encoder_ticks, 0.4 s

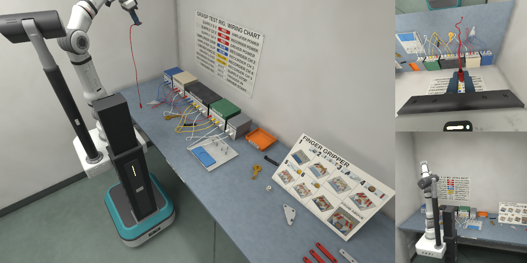R joints 60 -10 76 -10 96 27, 205 -328 646, 0 -34 -94, 100 0 0, 13. Torso joints 519. Base. Camera -1016 149 1015, 59 -43 -68, -58 -81 1
2731,1935,2910,1934,3145,2358,13,519,0,0,2048

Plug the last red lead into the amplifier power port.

2731,1936,2910,1934,3146,2358,0,519,0,0,2048
